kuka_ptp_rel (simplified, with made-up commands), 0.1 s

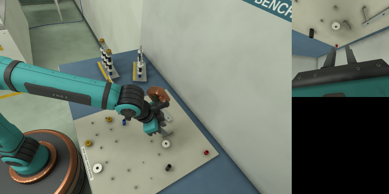R joints 43 0 100 6 41 -9, 606 -496 147, 49 -38 -78, 61 79 0, 28. Base. Camera 304 -654 701, 48 45 -75, 76 -64 10

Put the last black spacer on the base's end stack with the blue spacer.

PTP_REL {A1 1.78, A2 0.90, A3 -0.18, A4 1.80, A5 -0.40, A6 -2.84}
GRIP(27.0)
